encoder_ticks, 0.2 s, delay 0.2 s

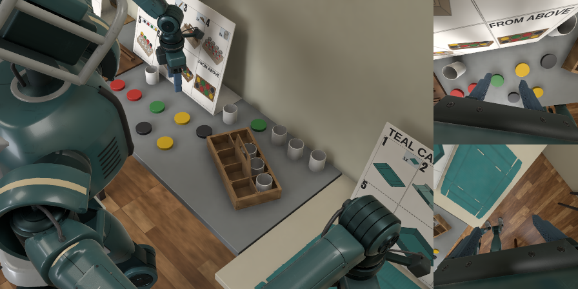R joints 95 54 -75 84 -89 109 -150, 500 -344 343, 0 0 -100, 0 -100 0, 110. L joints 18 111 -59 118 91 -46 28, 247 493 109, 0 0 -100, 25 -97 0, 60. Torso joints 437. Base. Camera 269 -727 1124, 6 68 -73, 100 -8 1
3128,2667,1191,3005,1036,3287,345,110,2256,3307,1374,3389,3087,1523,2362,60,437,0,0,2048

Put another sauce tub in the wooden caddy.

3128,2667,1191,3005,1036,3287,345,110,2287,3355,1233,3276,3241,1607,2106,60,437,0,0,2048
